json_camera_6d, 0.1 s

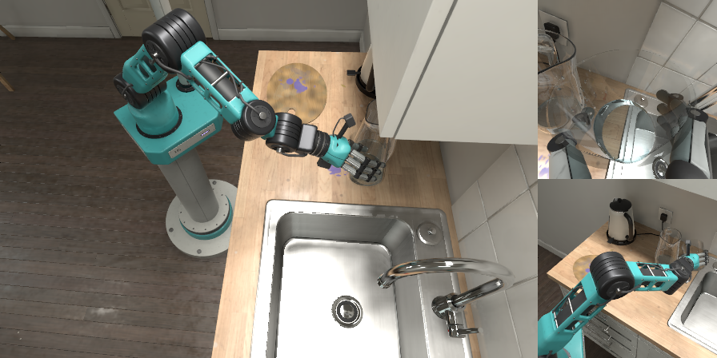R 243 -46 810, 93 25 27, 7 61 -79, 81, tips 0 -51 121, 19 43 123, 0 45 123, -19 46 123. Camera 888, -5 -50 -87
{"arm": {"position": [0.243, -0.046, 0.810], "rotation": [0.367, -0.752, -0.547, 0.069, 0.609, -0.790], "gripper": 0.081, "thumb": [0.000, -0.051, 0.121], "index": [0.019, 0.043, 0.123], "middle": [0.000, 0.045, 0.123], "ring": [-0.019, 0.046, 0.123]}}

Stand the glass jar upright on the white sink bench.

{"arm": {"position": [0.198, -0.040, 0.840], "rotation": [0.357, -0.701, -0.618, 0.165, 0.698, -0.697], "gripper": 0.066, "thumb": [0.000, -0.013, 0.118], "index": [0.019, 0.023, 0.122], "middle": [0.000, 0.023, 0.122], "ring": [-0.019, 0.023, 0.122]}}
